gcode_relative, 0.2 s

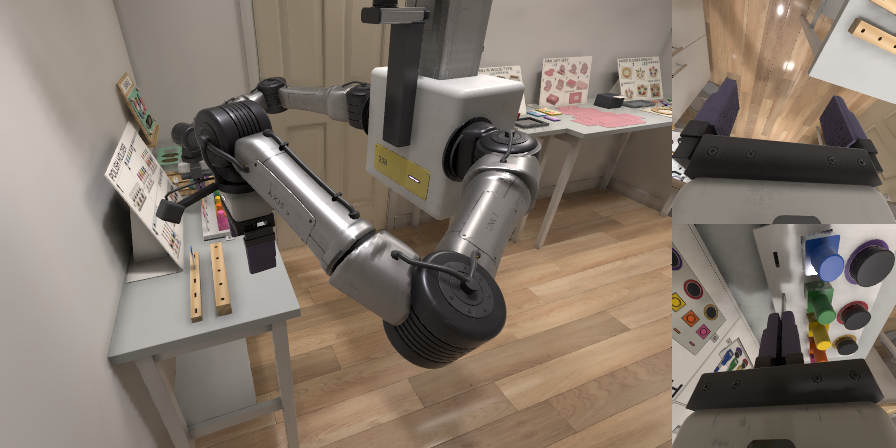R 488 -490 88, -2 1 -100, -99 14 2, 2. L 495 165 286, 0 0 -100, 0 -100 0, 94. Base. Camera 590 616 601, -40 -74 -53, -88 47 0

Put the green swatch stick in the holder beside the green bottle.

T1 G91 G1 X0.0 Y0.0 Z-5.2 A0.0 B0.0 C0.0 S0.4
